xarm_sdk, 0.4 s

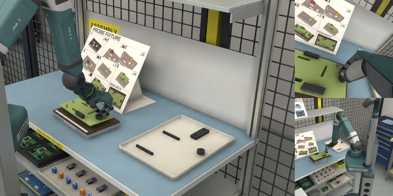R 428 -278 915, 28 13 -95, 46 -89 1, 0, tips 25 48 119, 18 52 124, 7 57 124. Base. Camera -905 -450 1608, 91 0 -42, 0 -100 1
arm.set_servo_cartesian([427.7, -278.4, 915.2, 179.4, -17.9, 27.3])
arm.set_gripper_position(0)
arm.move_thumb(24.8, 48.5, 118.8)
arm.move_index(17.6, 52.2, 124.4)
arm.move_middle(6.7, 56.8, 124.0)
base.move(0.0, 0.0, 0.0)

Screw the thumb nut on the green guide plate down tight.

arm.set_servo_cartesian([424.2, -278.0, 916.9, 180.0, -18.0, 26.8])
arm.set_gripper_position(4)
arm.move_thumb(18.9, 54.2, 116.8)
arm.move_index(20.9, 43.5, 121.5)
arm.move_middle(5.9, 48.6, 120.3)
